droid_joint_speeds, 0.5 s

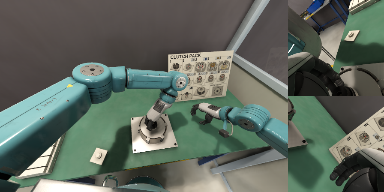R joints 22 61 -31 122 49 -52 15, 445 -246 68, 10 6 -99, 85 52 12, 40, tips 15 19 124, 23 74 125, 7 74 125. L joints 89 -8 -100 65 112 -108 -138, 374 -11 102, 0 0 -100, 83 -55 -1, 28, tips 15 -24 124, 24 -66 125, 6 -67 126. Torso joints 340. Base. Camera 136 8 544, 67 7 -74, 10 -100 0

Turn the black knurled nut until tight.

[0.00, 0.00, 0.00, 0.00, 0.00, -0.01, 0.00, 0.58, 0.000, 0.000, 0.000, 0.000, 0.000, 0.000, 0.000, 0.000, 0.000, -0.05, 0.14, 0.10, 0.04, 0.10, 0.15, 0.44, 0.65, -0.001, 0.024, 0.004, 0.003, -0.013, 0.001, 0.000, -0.020, 0.004, 0.000, 0.000, 0.000, 0.000]
